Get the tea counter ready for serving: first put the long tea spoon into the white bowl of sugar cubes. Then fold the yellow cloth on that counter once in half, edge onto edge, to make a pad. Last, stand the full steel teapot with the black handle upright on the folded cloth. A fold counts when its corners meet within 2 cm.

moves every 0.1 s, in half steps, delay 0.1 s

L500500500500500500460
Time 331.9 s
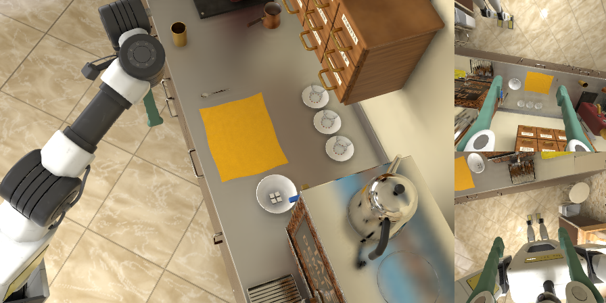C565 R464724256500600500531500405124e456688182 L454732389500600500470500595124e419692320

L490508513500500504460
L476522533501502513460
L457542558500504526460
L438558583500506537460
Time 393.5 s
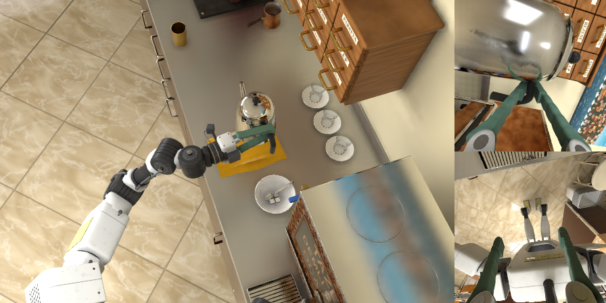C565 R492831266465593490530501405124e499786195 L533820412591499541496400507010e413876387

L492600520506484502500
L494598519506484500500
L494590515504486500500
L494578510504490502500
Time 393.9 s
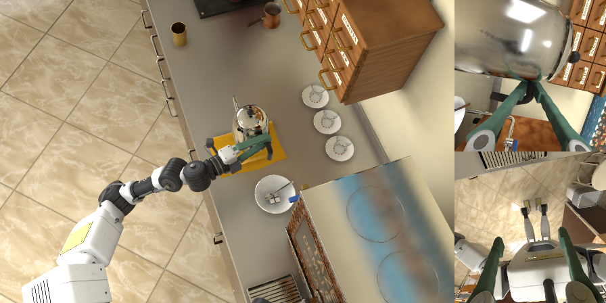C565 R492831266465593490530501405124e499786195 L532843417586499551496400506010e403892383

L496568505504494502500
L497560501
L498554499
L498540499
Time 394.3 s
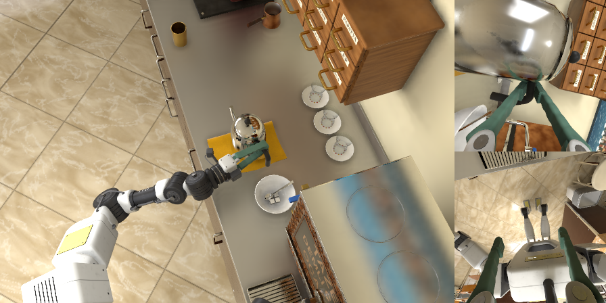C565 R492831266465593490530501405124e499786195 L531860418584499554494400506010e397900379

L499526497504500502500
L499516497
L499514497503500503500
L499512497502498501500
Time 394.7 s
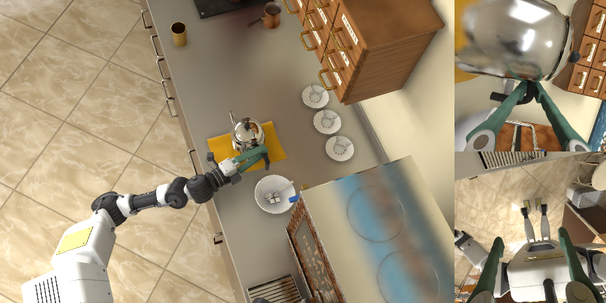C565 R492831266465593490530501405124e499786195 L531867418584498554494400507010e395903377

L499508497501500503500
L499502497503500503500
hold
L498498499
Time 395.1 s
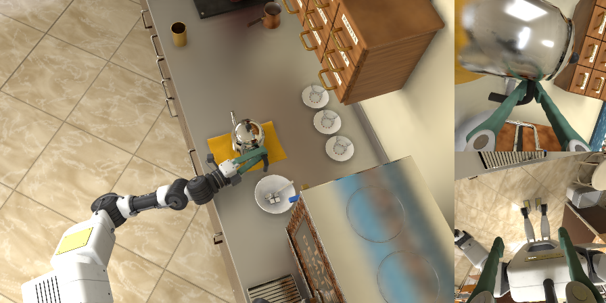C565 R492831266465593490530501405124e499786195 L531869418584499554494400507009e394904376

hold
L498498499
L498500499
L498502499
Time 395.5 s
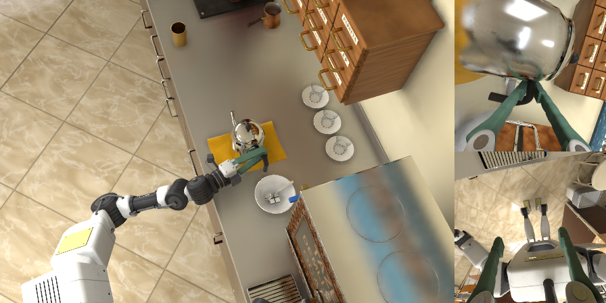C565 R492831266465593490530501405124e499786195 L531869418584499554494400507009e394904376

hold
hold
hold
L500502500496500500537
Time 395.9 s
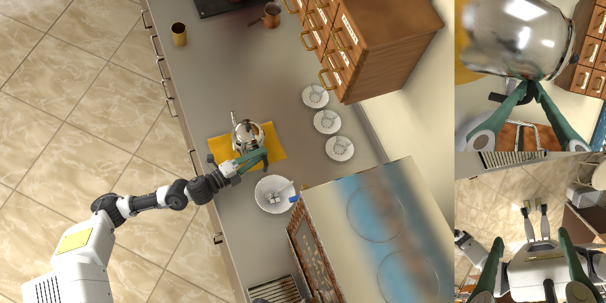C565 R492831265465593490530501405124e499786195 L531869418584499554494400507009e394904376

hold
hold
hold
L500502500
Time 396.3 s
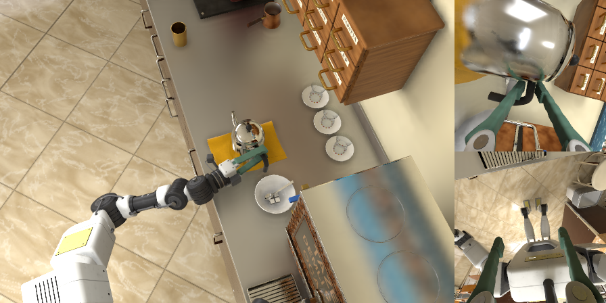C565 R492831265465593490530501405124e499786195 L531869418584500554494401509030e394904376

hold
hold
hold
hold
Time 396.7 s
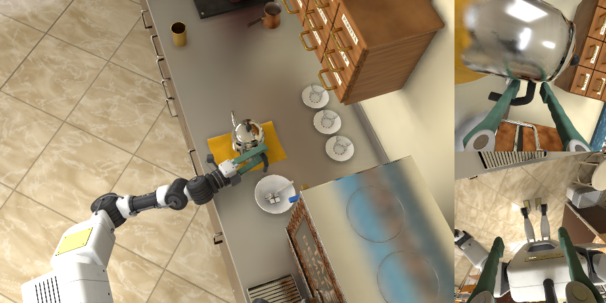C565 R492831265465593490530501405124e499786195 L531869418584500554494401509046e394904376

hold
L483500489
L464498477
L449494466
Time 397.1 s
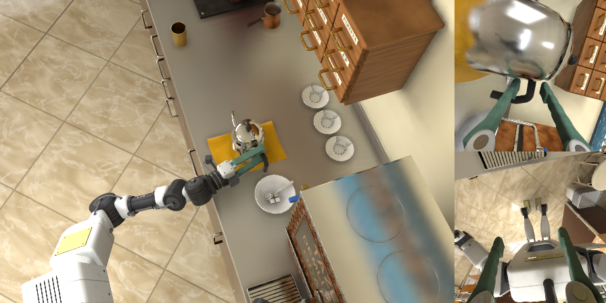C565 R492831265465593490530501405124e499786195 L528870416584500554495401509046e393904376

L442490463
L437482459
L435474458
L437466459
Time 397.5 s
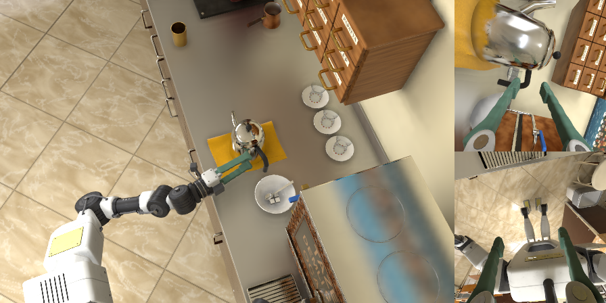C565 R492831265465593490530501405124e499786195 L515866408584500554494401509046e380903377

L442464461
L454470470
L469478481
L485488489
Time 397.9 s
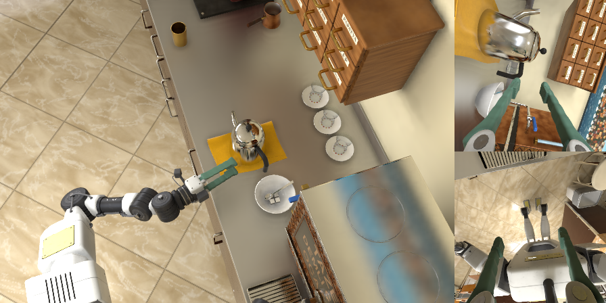C565 R492831265465593490530501405124e499786195 L504860400584500554494401509046e370898379

hold
hold
hold
hold
hold
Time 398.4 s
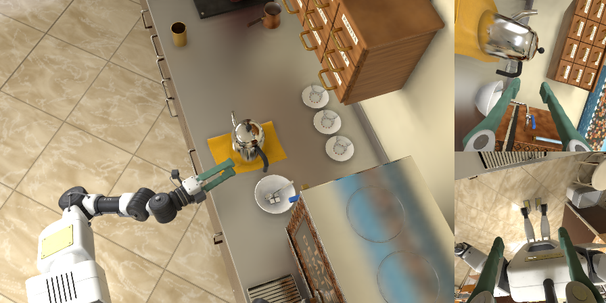C565 R492831265465593490530501405124e499786195 L502859400584500554494401509046e368897379

hold
hold
hold
hold
hold
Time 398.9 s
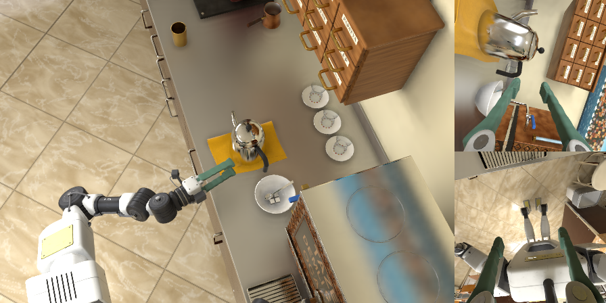C565 R492831265465593490530501405124e499786195 L502859400584500554494401509046e368897379

hold
hold
hold
hold
hold
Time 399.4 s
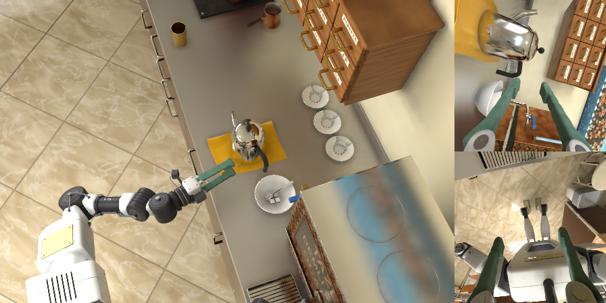C565 R492831265465593490530501405124e499786195 L502859400584500554494401509046e368897379

done
